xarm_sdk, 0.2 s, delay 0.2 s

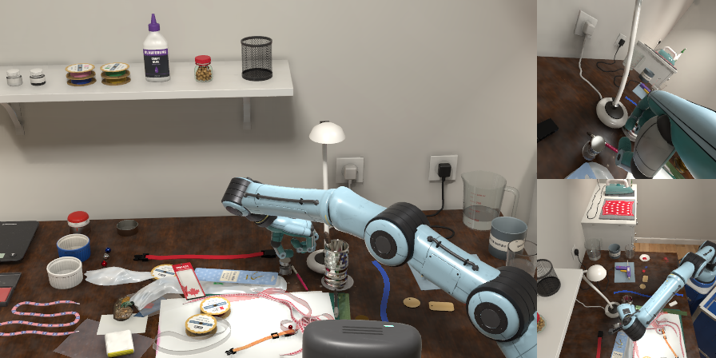R 351 773 72, 13 -6 -99, 87 -47 14, 7, tips 21 38 128, 21 74 129, 8 52 88, -12 48 79, -26 47 71. Camera -921 -327 1130, 65 61 -44, 68 -73 -1
arm.set_servo_cartesian([351.1, 772.8, 72.2, 172.0, -0.3, 61.5])
arm.set_gripper_position(50)
arm.move_thumb(20.9, 38.1, 128.2)
arm.move_index(21.1, 73.6, 129.4)
arm.move_middle(7.5, 51.6, 88.1)
arm.move_ring(-11.6, 47.9, 78.9)
arm.move_little(-25.6, 46.6, 71.1)

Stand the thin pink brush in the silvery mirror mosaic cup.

arm.set_servo_cartesian([357.4, 775.2, 10.5, 172.0, -0.1, 61.2])
arm.set_gripper_position(51)
arm.move_thumb(21.0, 38.0, 128.2)
arm.move_index(21.0, 73.8, 129.5)
arm.move_middle(7.5, 51.5, 88.1)
arm.move_ring(-11.6, 47.9, 79.4)
arm.move_little(-25.3, 46.6, 71.6)
